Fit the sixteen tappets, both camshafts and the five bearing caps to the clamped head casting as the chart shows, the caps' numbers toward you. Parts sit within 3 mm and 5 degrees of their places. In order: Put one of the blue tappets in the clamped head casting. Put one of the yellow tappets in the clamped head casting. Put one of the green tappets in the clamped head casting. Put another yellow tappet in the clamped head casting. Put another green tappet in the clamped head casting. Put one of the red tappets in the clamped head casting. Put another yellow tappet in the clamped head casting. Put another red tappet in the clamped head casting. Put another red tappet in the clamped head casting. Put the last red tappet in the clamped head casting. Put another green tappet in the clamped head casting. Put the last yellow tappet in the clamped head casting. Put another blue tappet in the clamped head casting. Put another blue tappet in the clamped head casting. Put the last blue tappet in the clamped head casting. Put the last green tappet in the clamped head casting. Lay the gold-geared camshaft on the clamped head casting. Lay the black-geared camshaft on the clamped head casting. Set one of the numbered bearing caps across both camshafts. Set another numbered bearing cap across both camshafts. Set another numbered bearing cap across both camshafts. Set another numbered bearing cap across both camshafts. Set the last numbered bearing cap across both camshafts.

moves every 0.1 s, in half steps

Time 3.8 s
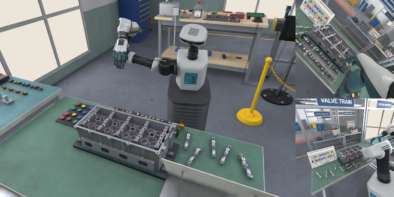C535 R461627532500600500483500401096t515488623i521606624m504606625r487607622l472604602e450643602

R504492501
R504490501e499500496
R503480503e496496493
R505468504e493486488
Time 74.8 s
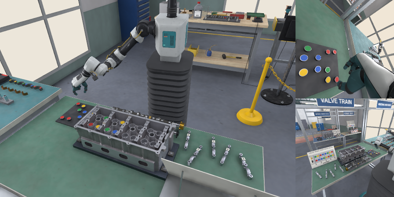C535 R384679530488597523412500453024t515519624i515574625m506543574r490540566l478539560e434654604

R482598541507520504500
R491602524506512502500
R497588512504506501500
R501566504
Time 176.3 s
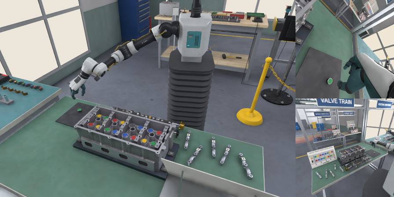C535 R384677517482596520427500431024t515520624i515574625m506544574r490540566l478539559e456633591

R461592541503508505500
R476598526501506502500
R490588514
R499568504501500502500
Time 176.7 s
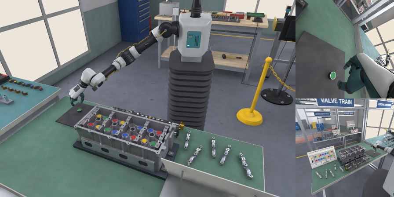C535 R377697524482596522424500435024t515520624i515574625m506544574r490540566l478539559e462642586

R504536499
R506510500
hold
hold
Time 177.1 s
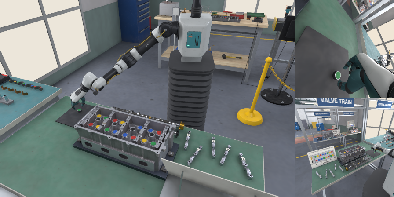C535 R377702524480595523424500435024t515520624i515574625m506544574r490540566l478539559e464645584

hold
R502510501
R499524502
R501528502
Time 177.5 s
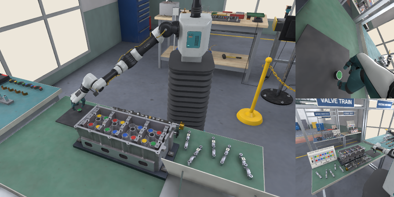C535 R377705524481595523424500435024t515520624i515574625m506544574r490540566l478539559e465646582

R502522501
R504512501
hold
hold
hold
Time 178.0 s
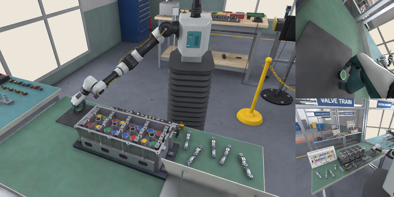C535 R377709524480595522424500434024t515520624i515574625m506544574r490540566l478539559e466647579

hold
Rt500505500i500495500
hold
Ri500495500
Rt500504500i500495500
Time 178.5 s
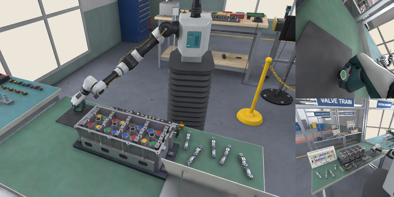C535 R377709524480595523424500435017t515524624i515569625m506544574r490540566l478539559e466647579

Ri500495500
Rt500504500i500495500
Rt500502499i500497499
Rt501510497i502490497m500500498r500500498l501500498
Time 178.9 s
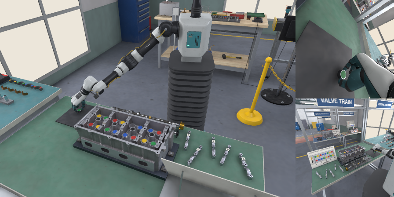C535 R377708524480595523424500435014t515526624i515566625m506544574r490540566l478539559e466647579

Rt501517495i503483494m500500497r500500497
R504490501t502519494i503482494m500500497r500500497l501500497
R504466501t501519495m500500497r500500497
R504436501m500500497r500500497l501500498
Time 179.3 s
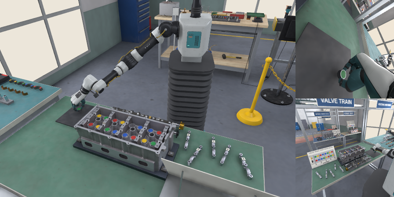C535 R377705524480595522424500435011t515528624i516565625m506544570r490540562l479539556e465646581

R507410498i502482494m500500497r500500497l500500498
R516394494m500500497r500500497l500500498
R530392483
R543398473m500500497r500501497l500501498
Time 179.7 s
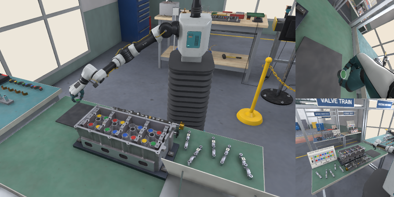C535 R380684521480595522424499434011t515528624i515565625m507544566r490540559l479539554e459638590

R557410462
R569420455t502518494m500500497l500501498
R577434449
R583446442m500501498r500501499l500501499
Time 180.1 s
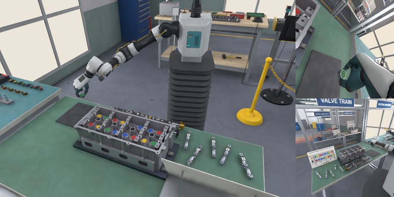C535 R394670511480595522424499435011t515528624i515565625m507544563r490541557l478541552e457636590

R588458438
R591466436
R591476436r499501499
R591482436
